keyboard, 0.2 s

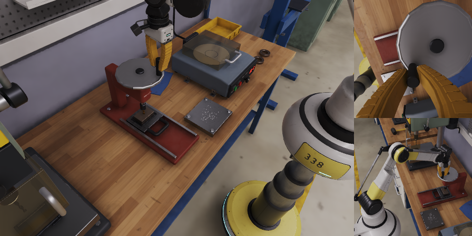R -43 527 708, -1 100 1, -74 -1 68, 16. Camera 1720, 3 75 66, 100 -4 0

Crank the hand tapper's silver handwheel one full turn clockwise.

> a9 f1 s21 x12
